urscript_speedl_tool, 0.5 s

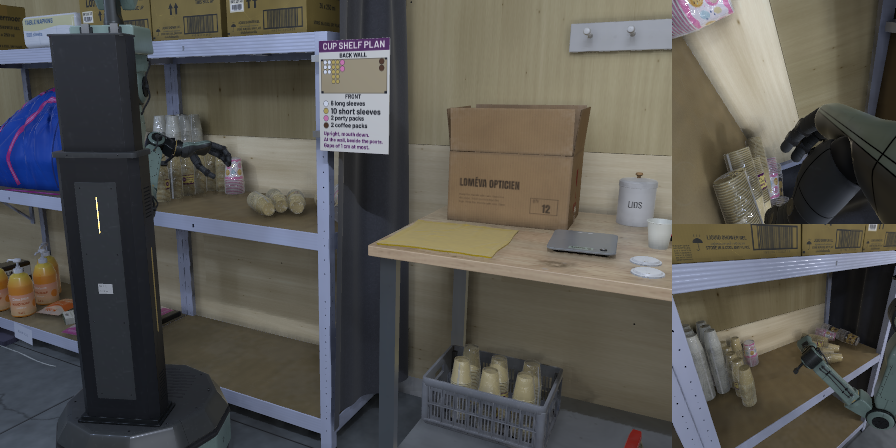R -467 330 2347, 71 69 -12, 56 -47 69, 73, tips 12 12 148, 27 105 150, 5 102 150, -16 98 146. Base. Camera 1326, 0 23 97, 100 1 0

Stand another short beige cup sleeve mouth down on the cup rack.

speedl(in_tool([-0.129, 0.059, 0.155, 0.30, 0.32, 0.47]), a=5)
rq_move(95)
set_thumb([0.000, 0.000, 0.000])
set_index([0.000, 0.000, 0.000])
set_middle([0.000, 0.000, 0.000])
set_ring([0.000, 0.000, 0.000])
set_base([0.000, 0.000, 0.000])
